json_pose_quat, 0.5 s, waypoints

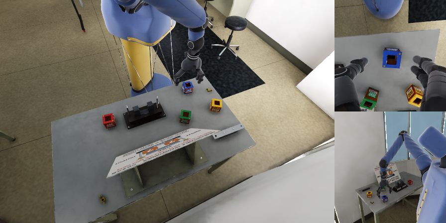R 518 -339 86, 0 1 -100, 70 71 0, 117, tips 0 -70 177, 15 69 178, -15 69 178. Base. Camera 727 -991 783, -25 48 -84, 86 50 3
{"arm": {"position": [0.518, -0.339, 0.086], "rotation": [0.003, -0.381, -0.925, -0.003], "gripper": 0.117, "thumb": [0.000, -0.070, 0.177], "index": [0.015, 0.069, 0.178], "middle": [-0.015, 0.069, 0.178]}, "base": [0.000, 0.000, 0.000]}

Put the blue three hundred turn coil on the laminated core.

{"arm": {"position": [0.521, -0.339, 0.074], "gripper": 0.110, "thumb": [0.000, -0.064, 0.177], "index": [0.015, 0.062, 0.178], "middle": [-0.015, 0.063, 0.178]}, "base": [0.000, 0.000, -0.001]}
